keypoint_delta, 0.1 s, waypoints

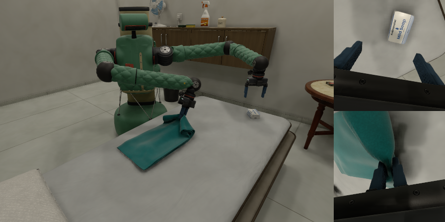R 80 526 985, -35 88 -31, 65 47 60, 13. L 562 452 1131, 0 100 0, 100 0 -4, 100. Camera 614, -1 44 90, 100 2 0

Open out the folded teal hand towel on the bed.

R515527515489489489481489482 L500500500500501499500501499
